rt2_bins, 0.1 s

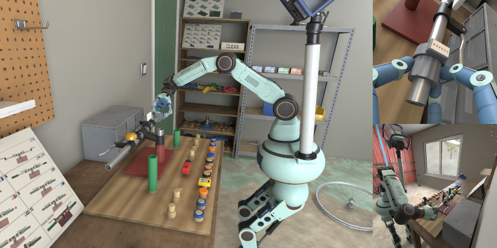R 619 110 1027, 8 85 -53, 100 -5 8, 26, tips 0 -38 145, 10 8 143, -11 6 143. Base. Camera 267 1244 1410, 16 -93 -34, -98 -18 5

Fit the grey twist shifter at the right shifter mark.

0 128 137 128 128 129 128 237 128 129 128 127 128 128 129 128 128 128 128 128
